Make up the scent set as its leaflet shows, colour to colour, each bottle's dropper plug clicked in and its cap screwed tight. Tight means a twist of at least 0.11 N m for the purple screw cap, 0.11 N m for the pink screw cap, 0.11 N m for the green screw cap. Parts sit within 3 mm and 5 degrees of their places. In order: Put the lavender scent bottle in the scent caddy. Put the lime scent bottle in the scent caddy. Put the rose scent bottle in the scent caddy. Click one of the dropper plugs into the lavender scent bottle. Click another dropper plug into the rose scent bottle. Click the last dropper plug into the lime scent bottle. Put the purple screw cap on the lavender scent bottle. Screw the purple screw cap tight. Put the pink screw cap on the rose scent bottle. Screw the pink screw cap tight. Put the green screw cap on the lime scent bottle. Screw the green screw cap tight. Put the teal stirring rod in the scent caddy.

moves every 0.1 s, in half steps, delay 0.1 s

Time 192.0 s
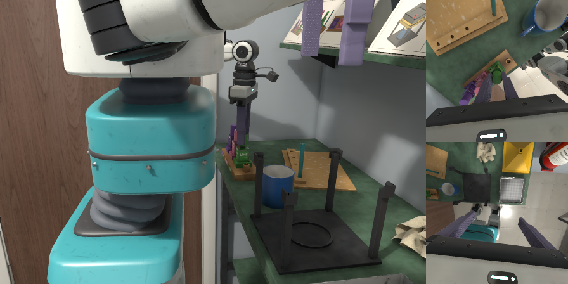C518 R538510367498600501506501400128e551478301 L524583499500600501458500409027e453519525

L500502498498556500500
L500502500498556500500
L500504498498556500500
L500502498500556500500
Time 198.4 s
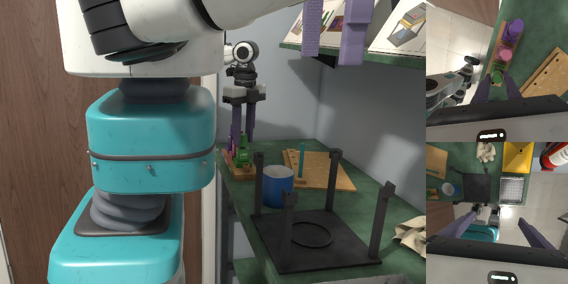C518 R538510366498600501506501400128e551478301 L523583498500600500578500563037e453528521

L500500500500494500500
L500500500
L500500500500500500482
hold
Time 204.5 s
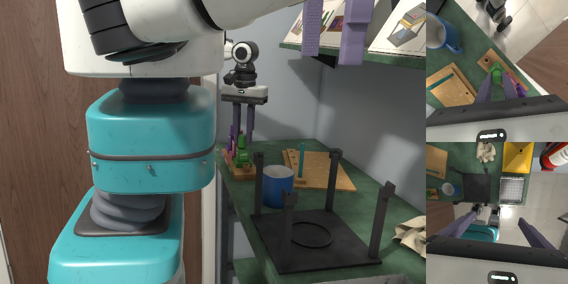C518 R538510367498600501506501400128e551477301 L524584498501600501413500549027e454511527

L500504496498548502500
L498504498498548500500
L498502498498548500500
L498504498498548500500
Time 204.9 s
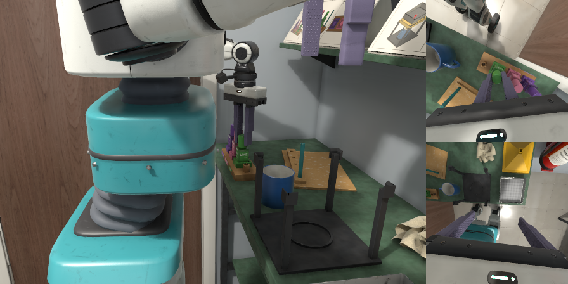C518 R538510366498600501506501400128e551477301 L524584498501600501435500576027e455511528

L498504498498546502500
L498504498500546502500
L498504498500548502500
L498502498498548500500
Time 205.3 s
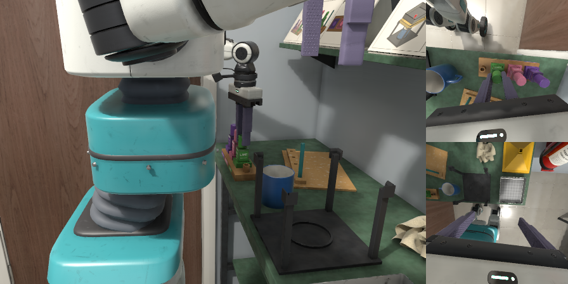C518 R538510366498600501506501400128e551477301 L524584498501600501466500594027e455510528

L498504498498548500500
L498504498500540500500
L498504498500526502500
L498504498498514502500
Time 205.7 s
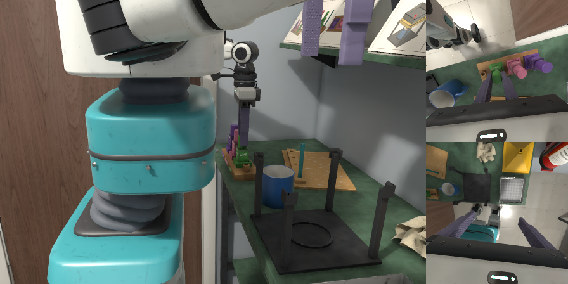C518 R538510366498600501506501400128e551477301 L524584498501600500497500600027e455510528

L498504498498506500500
hold
hold
L498502498500500502515
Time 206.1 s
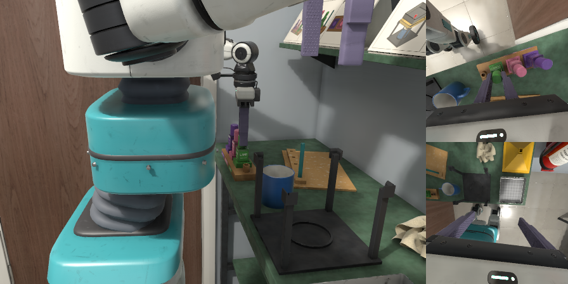C518 R538510366498600501506501400128e551477301 L524584498501600500502500600027e455510528

L500500498500500502510
Le500510498
L498500500498498500500
L500500500498486500500
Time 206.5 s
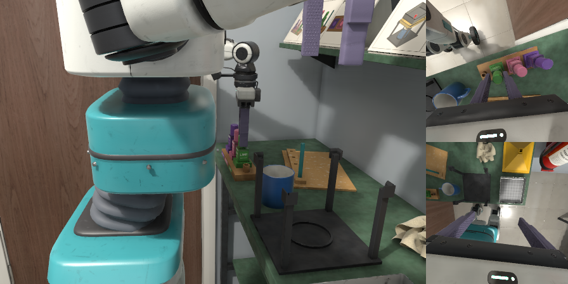C518 R538510367498600501506501400128e551477301 L523584498500600500502500600037e455510528

L500500500500468500500e496522494
L502500500500438500500
L502500500500412500500e494530492
L500500500500400500500
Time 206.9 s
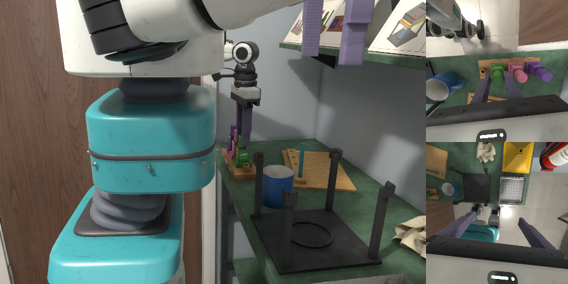C518 R538510366498600501506501400128e551477301 L524584498500600500467500595037e454514527

L500500500500398500500
L498500500500398500500
L498500500500398500500e498512494
L500502500500400500500
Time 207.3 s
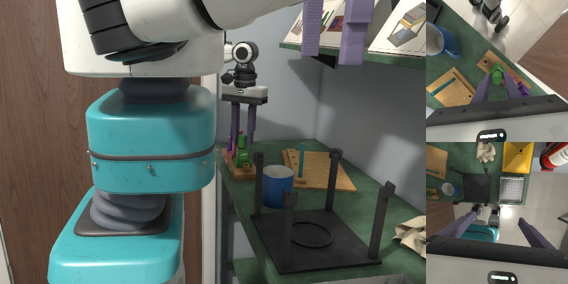C518 R538510367498600501506501400128e551477301 L524584498501600500411501545037e453520524

L500502500500400500500e502510496
L500500500500398500500
L500500500500398500500
L500500500500398500500
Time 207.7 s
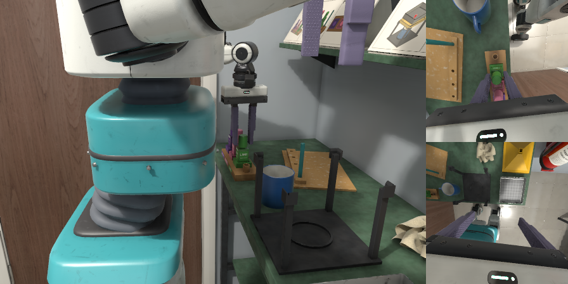C518 R538510366498600501506501400128e551478301 L524584498501600500405501470037e453523523

L500500500500398502500
L500500500500398502500e502504500
L500500500500398500500e500498500
L500500500500400500500e498504498
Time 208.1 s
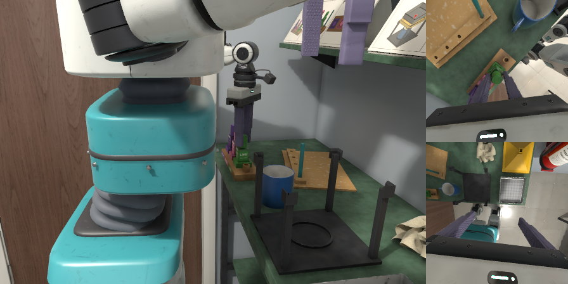C518 R538510367498600501506501400128e551477301 L524584499500600501453500412037e453527522

L500500500500400500500e500498502
L500500502500398500500e500496502
L502500502500398500500e500502500
L502500500500398500500e500498502
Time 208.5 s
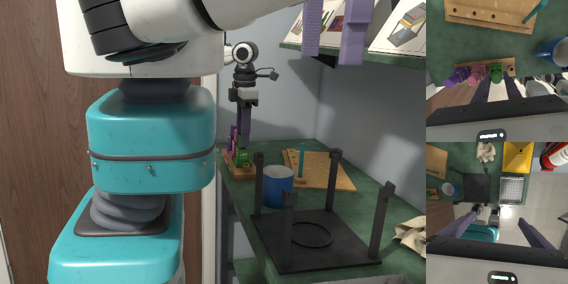C518 R538510366498600501506501400128e551478301 L524584499500600500527500404037e453527522

L500500500500398500500
L500500500500398500500e496498502
L500500498498398500500e498496502
L500498500500400500500e500492504
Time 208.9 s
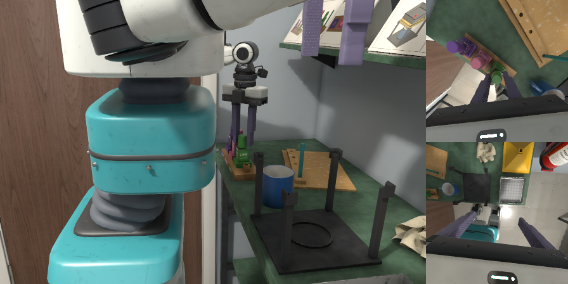C518 R538510367498600501506501400128e551477301 L523584499500600500587500450037e453528521

L500498500500404500500e500500500
L500500498500426500500
L500502498500454500500
L500500500500478500500
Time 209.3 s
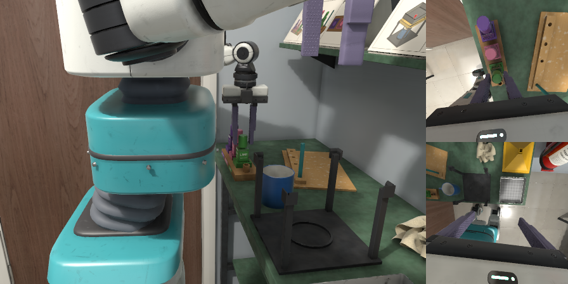C518 R538510367498600501506501400128e551477301 L523584498500600500599500510037e453528521

L500500500
hold
L500500500500502500482
hold
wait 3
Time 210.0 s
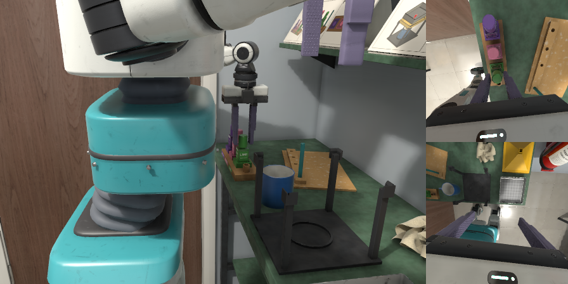C518 R538510367498600501506501400128e551477301 L523584498500600500599500516037e453529521

hold
hold
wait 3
L500502500500502500500
L500504500500508500500
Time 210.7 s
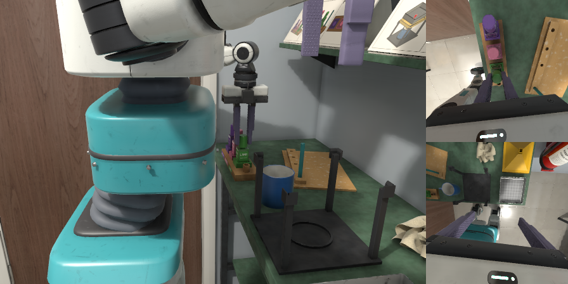C518 R538510367498600501506501400128e551477301 L523584498500600500599500516026e453529521

L500506500500516500500
L500506500500526500500
L500506500500534500500
L500506500500538500500
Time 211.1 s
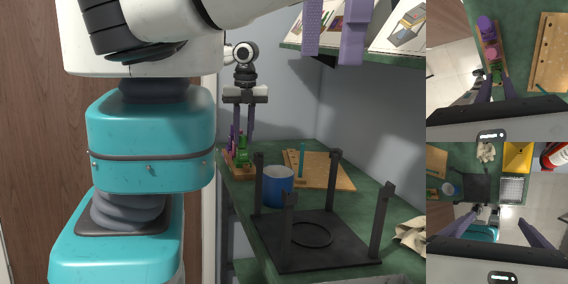C518 R538510366498600501506501400128e551477301 L523584499499600500600501504026e453528521

L500506500500538500500
L500506500500536500500
L500504500500536500500
L502506500498536498500
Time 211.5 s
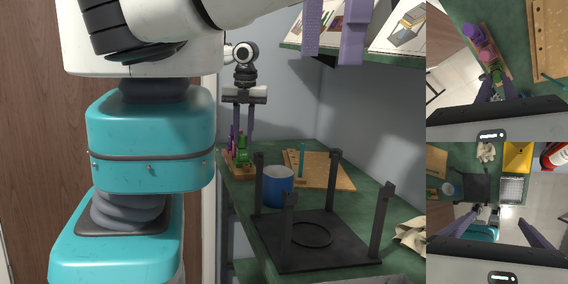C518 R538510366498600501506501400128e551477301 L523584499499600500597501477026e453526522

L502506500498536498500
L502504500500538500500
L502504500500538500500
L502506500500536500500
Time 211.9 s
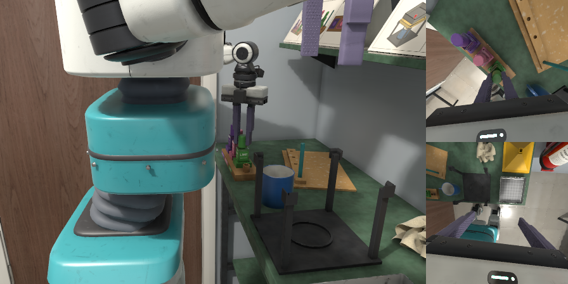C518 R538510366498600501506501400128e551477301 L523584499499600500587501451026e453524523

L500506498500536498500
L500504498498538498500
L502504498498538500500
L502506498500536500500
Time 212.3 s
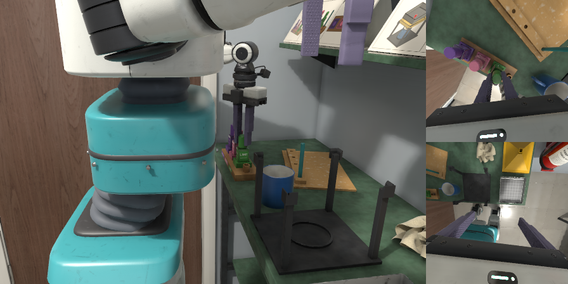C518 R538510366498600501506501400128e551477301 L523584499500600500571500429026e453522524

L502506498500536500500
L502506498498536500500
L502504498498536500500
L502504498498538498500
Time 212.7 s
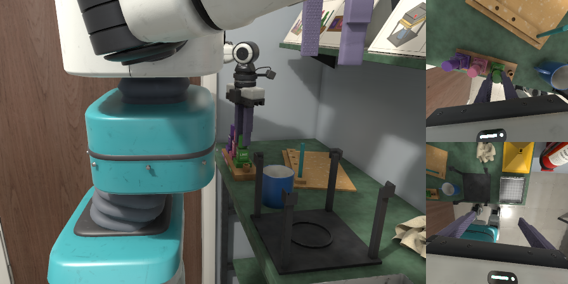C518 R538510366498600501506501400128e551477301 L524584499499600501549501413026e454520525

L502506498498538498500
L502506498498536498500
L502504498498536500500
L502504496500538500500
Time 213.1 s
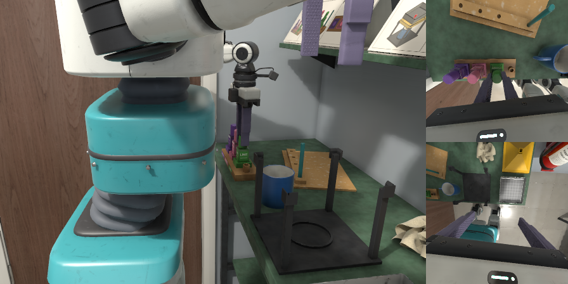C518 R538510366498600501506501400128e551477301 L524584499499600501524501403026e453519525

L502504496500538498500
L502506498498536498500
L502506498498536500500
L502504496498538500500
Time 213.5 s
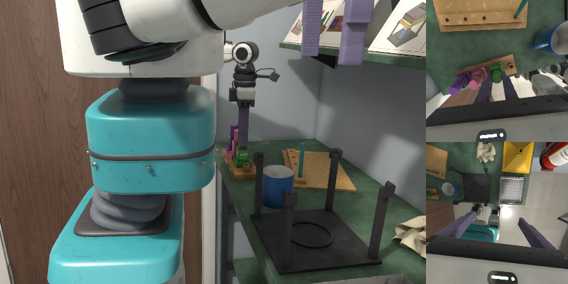C518 R538510366498600501506501400128e551477301 L524584499499600501497501400026e454518525

L502504496498538500500
L502506496498536498500
L502506496498536498500
L502504496498538500500
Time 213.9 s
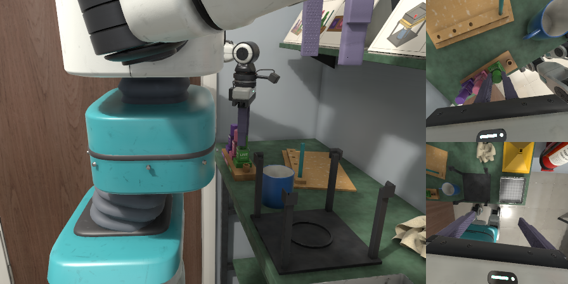C518 R538510366498600501506501400128e551477301 L524584499499600501470501405026e454517526

L502504498498538500500
L500506498498536500500
L500506496498536498500
L500504496498538500500
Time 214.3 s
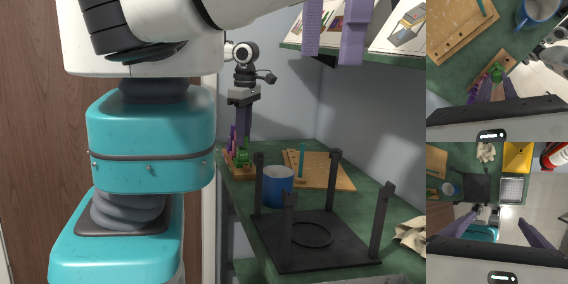C518 R538510366498600501506501400128e551477301 L524584499499600501445501416026e454516526

L502504498498538500500
L502506498498536500500
L500506496498536500500
L500506496498536500500
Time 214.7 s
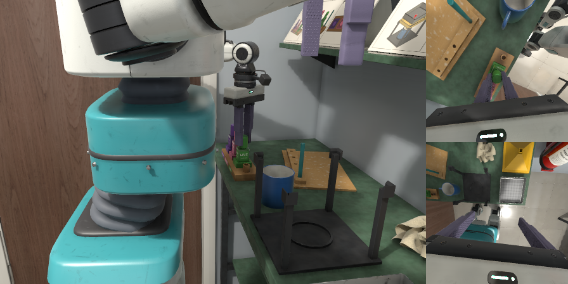C518 R538510366498600501506501400128e551477301 L524584499500600501424501434026e454515527

L500504496498538500500
L500504496498538500500
L500506496498536500500
L500506496498536500500
